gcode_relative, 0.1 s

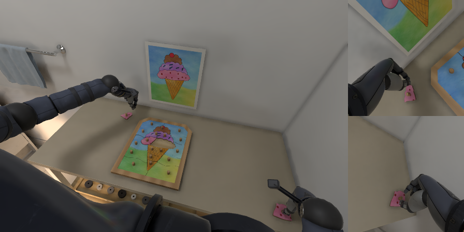R 368 -511 48, 0 -1 -100, 86 -51 1, 11, tips 15 28 125, 15 65 126, 6 43 74, -10 40 66, -21 39 59. L 683 183 69, 0 0 -100, -98 18 0, 0, tips 14 -42 125, 17 -52 126, 6 -44 70, -10 -41 62, -21 -39 56. Base. Camera 62 -170 656, 71 16 -68, 25 -97 4

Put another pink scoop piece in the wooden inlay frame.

T1 G91 G1 X0.0 Y0.0 Z0.0 A0.0 B0.0 C0.0 S11.3
T2 G91 G1 X-1.7 Y6.2 Z-3.1 A0.0 B0.0 C1.5 S0.4
T2 M100 (thumb) 0.0 1.9 0.4
T2 M100 (index) -0.5 -2.0 0.9
